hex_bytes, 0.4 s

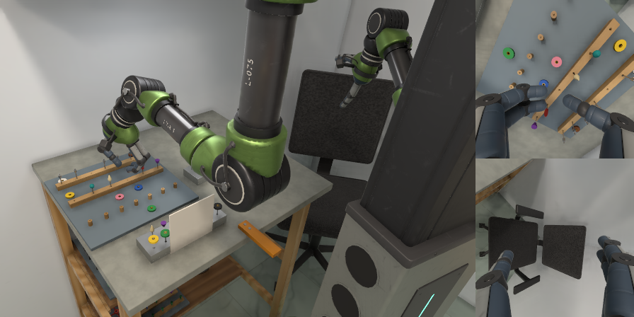R 359 368 1025, -16 65 74, -7 -76 65, 126, tips 0 -75 146, 12 74 147, -12 74 147. L -248 548 739, 1 100 1, -96 0 29, 21, tips 0 20 129, 12 -18 130, -12 -18 130. Base. Camera 629, 5 55 83, 100 -9 0

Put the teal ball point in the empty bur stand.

8058007FF8008008000008008008008008008008008008009D8A1585E80680A77BD57800800800800800800800800800800800800
